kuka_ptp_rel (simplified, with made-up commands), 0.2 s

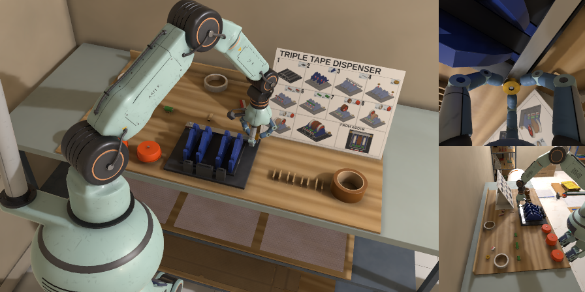R joints 30 43 91 6 39 -35, 459 -276 42, 0 0 -100, 100 2 0, 32, tips 0 -24 132, 21 12 132, -21 13 132. Torso joints 280. Base. Camera -612 -478 1035, 69 21 -69, 32 -95 3

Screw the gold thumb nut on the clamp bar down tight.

PTP_REL {A1 -0.08, A2 0.06, A3 -0.11, A4 -0.03, A5 0.02, A6 -23.54}
